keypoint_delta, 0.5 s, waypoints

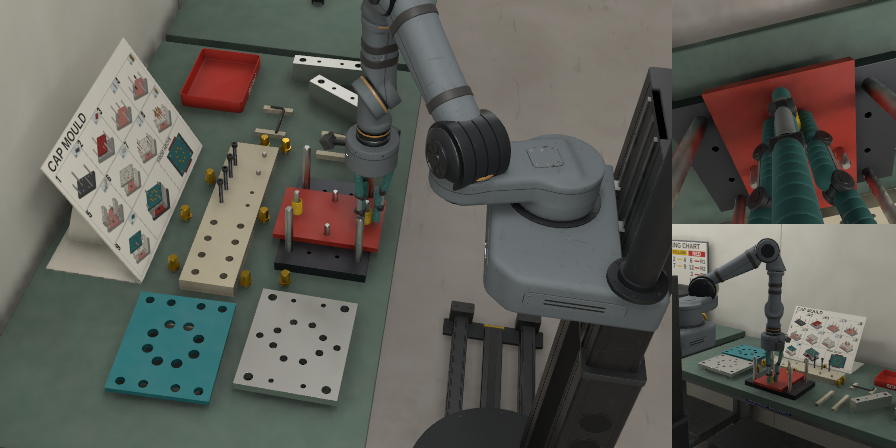R 110 1246 1312, 0 100 -1, 36 -1 -93, 23. Base. Camera 1304, 3 70 72, 100 -4 0

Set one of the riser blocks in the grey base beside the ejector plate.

R500500500496500509503500491 B500500500
